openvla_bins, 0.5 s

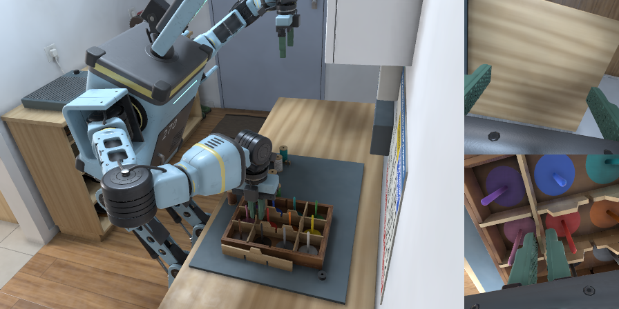R 67 156 1007, 9 83 54, 94 12 -33, 11. L 193 -375 1341, 9 83 55, 33 -55 77, 110. Base. Camera 751, -9 -83 -55

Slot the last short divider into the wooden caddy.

123 106 98 132 167 153 20 128 128 128 128 128 128 255 128 128 128
